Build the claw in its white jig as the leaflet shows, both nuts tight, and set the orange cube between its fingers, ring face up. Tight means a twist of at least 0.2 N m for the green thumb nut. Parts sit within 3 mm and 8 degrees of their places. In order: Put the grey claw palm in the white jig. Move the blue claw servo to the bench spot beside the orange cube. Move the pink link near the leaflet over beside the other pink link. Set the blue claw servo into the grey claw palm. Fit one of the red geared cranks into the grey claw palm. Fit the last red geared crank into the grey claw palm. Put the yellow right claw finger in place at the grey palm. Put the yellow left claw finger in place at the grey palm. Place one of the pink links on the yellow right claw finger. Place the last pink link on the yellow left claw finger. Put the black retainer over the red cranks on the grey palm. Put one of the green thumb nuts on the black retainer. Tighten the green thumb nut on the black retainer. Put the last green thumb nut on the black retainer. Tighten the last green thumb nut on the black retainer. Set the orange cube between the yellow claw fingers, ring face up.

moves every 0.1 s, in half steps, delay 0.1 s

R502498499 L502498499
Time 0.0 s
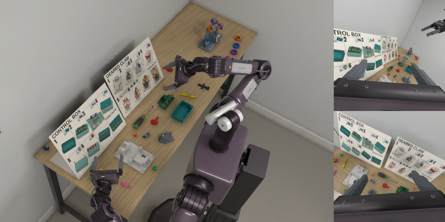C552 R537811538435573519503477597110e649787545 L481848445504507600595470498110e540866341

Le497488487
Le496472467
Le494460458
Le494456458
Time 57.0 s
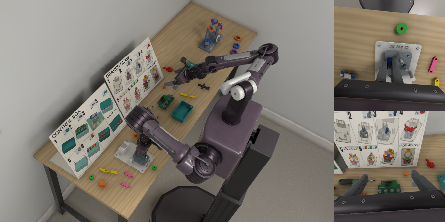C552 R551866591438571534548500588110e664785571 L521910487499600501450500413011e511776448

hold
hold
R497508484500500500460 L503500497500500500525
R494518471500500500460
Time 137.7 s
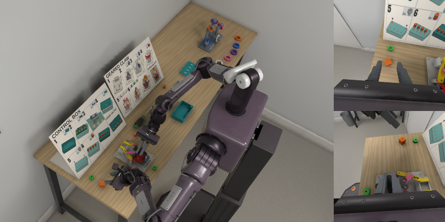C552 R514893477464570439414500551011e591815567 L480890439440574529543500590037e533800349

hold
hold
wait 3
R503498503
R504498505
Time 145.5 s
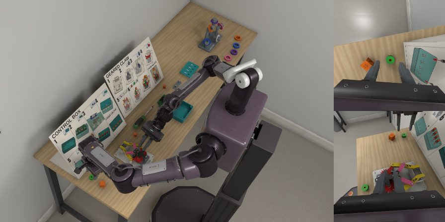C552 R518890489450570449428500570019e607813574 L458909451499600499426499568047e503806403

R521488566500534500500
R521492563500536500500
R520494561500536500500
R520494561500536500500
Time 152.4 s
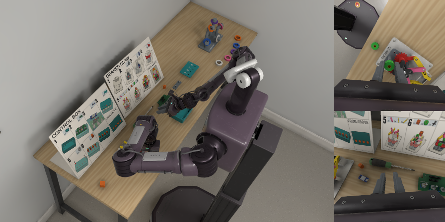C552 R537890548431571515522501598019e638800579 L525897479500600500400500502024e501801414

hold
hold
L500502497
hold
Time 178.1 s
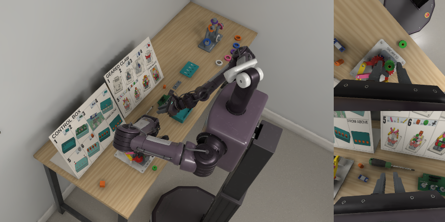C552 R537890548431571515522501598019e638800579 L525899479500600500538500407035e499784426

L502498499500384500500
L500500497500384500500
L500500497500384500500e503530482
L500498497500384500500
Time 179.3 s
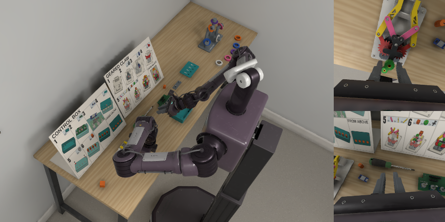C552 R537890548431571515522501598019e638800579 L525899479500600501509499600035e503805413

L500500497500384500500e502504499
L502498499500386500500e498496504
L502498499500386500500e498498504
L503498497500384500500e498500501
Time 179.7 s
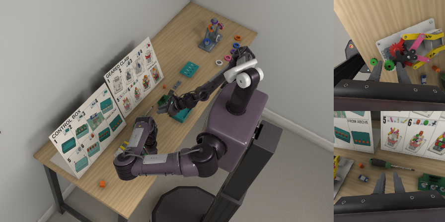C552 R537890548431571515522501598019e638800579 L525899479500600500437500578035e503805413

L502498496500384500500e500500500
L500498497500384500500e500500500
L500500497502384499500e500500500
L502500499502384499500e500500500
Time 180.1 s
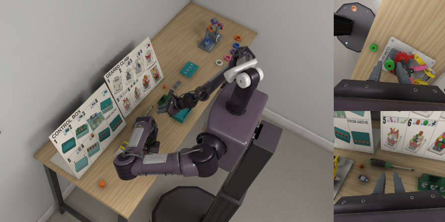C552 R537890548431571515522501598019e638800579 L525899479500600500400500501035e503805413

L500500497500392500500e500498503
L500500497500432500500
hold
hold
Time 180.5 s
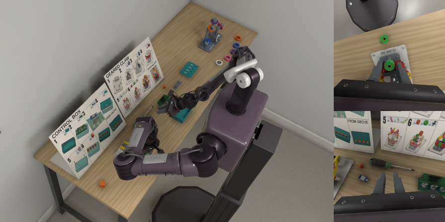C552 R537890548431571515522501598019e638800579 L525899479500600500426500433035e503806412

hold
L502498499500500500465
L502498499500508500500
L502498499500546500500
L503498497500586500500e492478512
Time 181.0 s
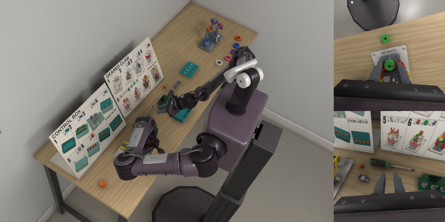C552 R537890548431571515522501598019e638800579 L525899479500600500424500435035e503806413

L503500497500604500500
L502500499500606500500
L502500499500606500500e491470518
L502500496500608500500
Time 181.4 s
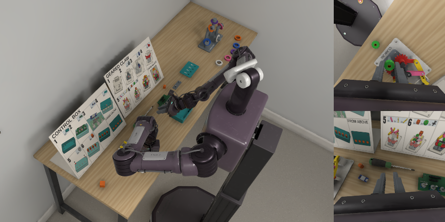C552 R537890548431571515522501598019e638800579 L525899479500600500400500501025e501801415

L503500497500608500500
L503500497500606500500
L503500497500606500500e495468522
L503500497500608500500
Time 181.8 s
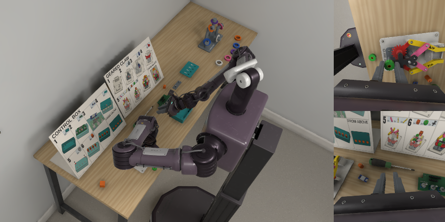C552 R537890548431571515522501598019e638800579 L525899479500600500432500574025e500795418

L502500499500608500500
L503500497500608500500
L503500497500606500500e499466524
L502500496500604500500
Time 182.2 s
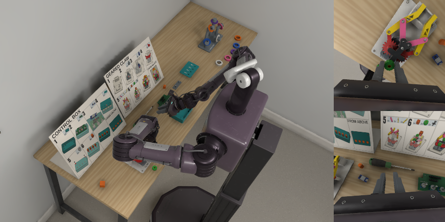C552 R537890548431571515522501598019e638800579 L525899479500600500508500600025e499788423

L500500497500592500500e501492507
L500500497500576500500
L502500496502570499500e500498500
L503500497500568500500e499500498
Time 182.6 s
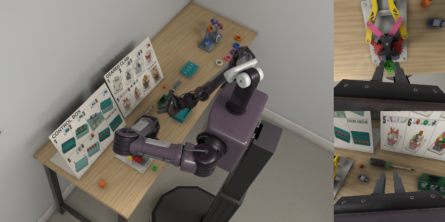C552 R537890548431571515522501598019e638800579 L525899479500600500575500566025e499783426

L503500497500568500500
L502500499500568500500e499506496
L500500497502568499500
L500500497502568499500e500504497
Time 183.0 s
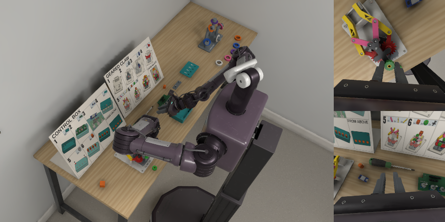C552 R537890548431571515522501598019e638800579 L525899479500600500598500520025e499784426

L503500497500568500500e501506502
L503500497500568500500
L502500499500568500500e500502500
L503500497500570497500
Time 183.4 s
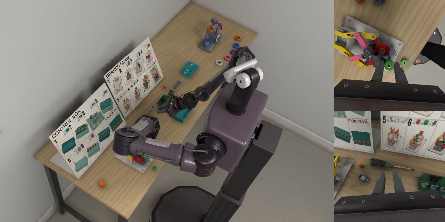C552 R537890548431571515522501598019e638800579 L525899479499600500597501475025e499783427

L503500497500570497500e499502496
L503500497500570500500e500508497
L503500497500570500500
L503500497500570500500e500502500
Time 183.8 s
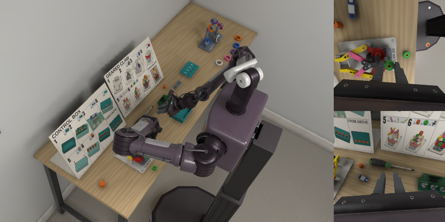C552 R537890548431571515522501598019e638800579 L525899479500600500567500426025e499783426

L502500496500570500500
L500500497500566500500
L500500497500544500500
hold
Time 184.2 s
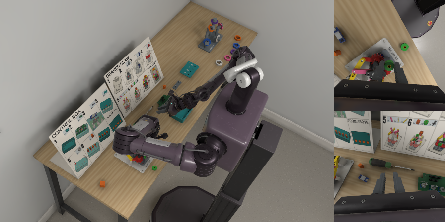C552 R537890548431571515522501598019e638800579 L525899479500600500530500405024e499782427

hold
hold
L500500497500504500523
hold
hold
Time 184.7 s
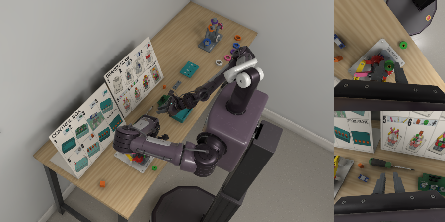C552 R537890548431571515522501598019e638800579 L525899479500600500524500403024e500782427

hold
L502498499
hold
L503490497500494500500
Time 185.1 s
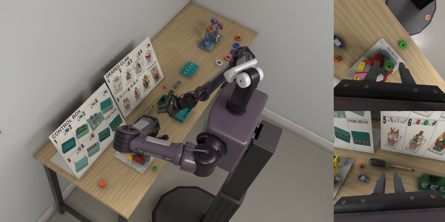C552 R537890548431571515522501598019e638800579 L525899479500600500522500403047e500782428

L503474497500484500500
L510466494500462500500
L522470489500436500500
L530480486500418500500
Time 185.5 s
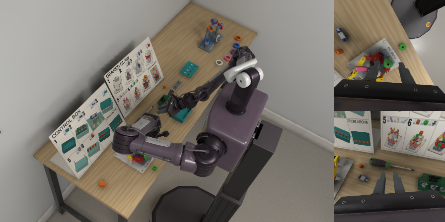C552 R537890548431571515522501598019e638800579 L527893478500600500550500413047e499781424

L532488486500414500500
L532494486500414500500
L531498484500412500500
L531502484500412500500
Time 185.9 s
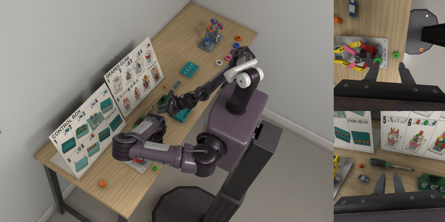C552 R537890548431571515522501598019e638800579 L533892475500600500589500454047e499785421

L530504486500414500500
L527508485500414500500
L524514485500412500500
L517520489500414500500
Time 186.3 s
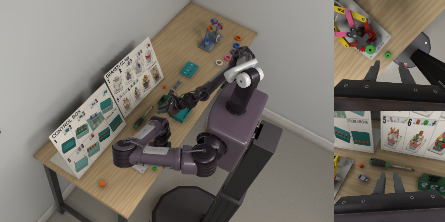C552 R537890548431571515522501598019e638800579 L540894472500600500596500528047e500795418

L505526491500414500500
L496530493500412500500e507528486
L491530495500414500500
L489532496500414500500
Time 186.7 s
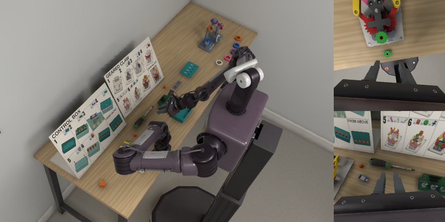C552 R537890548431571515522501598019e638800579 L540899471501600500565500576047e501800415

L489536496500414500500
L492538496500426500500
L496536495500446500500
L499526498501468502500
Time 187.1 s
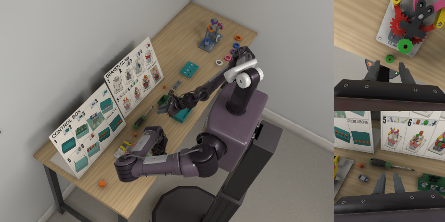C552 R537890548431571515522501598019e638800579 L538908471501600500508500600047e504809411

L499510498501488502500
hold
L502498499500500500500
hold
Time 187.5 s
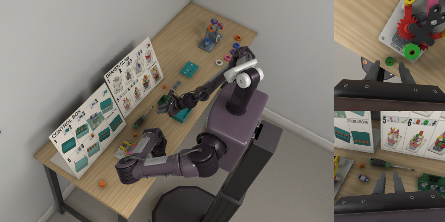C552 R537890548431571515522501598019e638800579 L537910471500600500502500600047e505810410

hold
L503510497
L503520497
L503522497
